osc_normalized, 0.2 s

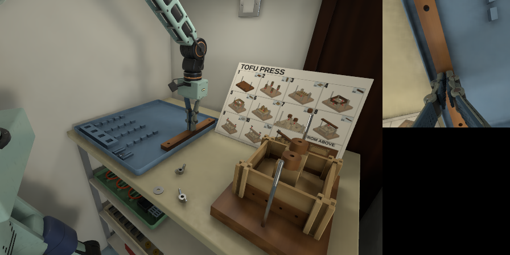R 567 190 47, 0 0 -100, -36 93 0, 3. Base. Camera 232 -384 382, 45 77 -46, 87 -49 2

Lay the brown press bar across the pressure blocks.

[0.003, 0.008, -0.029, 0.000, 0.000, 0.000, 0.90, 0.000, 0.000, 0.000]
